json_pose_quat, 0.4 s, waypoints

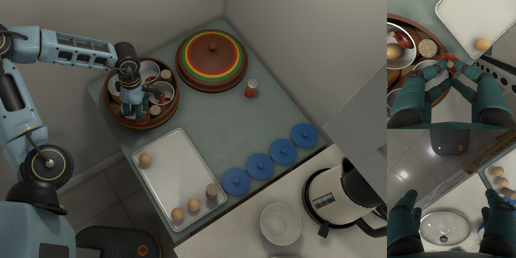R 348 17 1098, 0 0 -100, 0 100 0, 112, tips 19 -66 131, 19 66 131, -19 66 131, -19 -66 131. L 174 513 978, 3 -22 -98, -12 -97 21, 7, tips 19 10 131, 19 -12 131, -19 -6 129, -19 7 129. Base. Camera 382 92 1898, -3 38 -93, 100 8 0
{"right": {"position": [0.348, 0.017, 1.098], "rotation": [0.001, 0.000, -1.000, 0.001], "gripper": 0.112, "thumb": [0.019, -0.066, 0.131], "index": [0.019, 0.066, 0.131], "middle": [-0.019, 0.066, 0.131], "ring": [-0.019, -0.066, 0.131]}, "left": {"position": [0.174, 0.513, 0.978], "rotation": [0.108, 0.992, -0.057, 0.022], "gripper": 0.007, "thumb": [0.019, 0.010, 0.131], "index": [0.019, -0.012, 0.131], "middle": [-0.019, -0.006, 0.129], "ring": [-0.019, 0.007, 0.129]}, "base": [0.000, 0.000, 0.000]}

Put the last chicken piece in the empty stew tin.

{"right": {"position": [0.348, 0.016, 1.098], "rotation": [0.000, 0.000, -1.000, 0.000]}, "left": {"position": [0.147, 0.549, 0.978], "rotation": [0.106, 0.993, -0.043, 0.021], "gripper": 0.000, "thumb": [0.019, 0.004, 0.129], "index": [0.019, -0.003, 0.127], "middle": [-0.019, -0.002, 0.127], "ring": [-0.019, 0.002, 0.127]}}
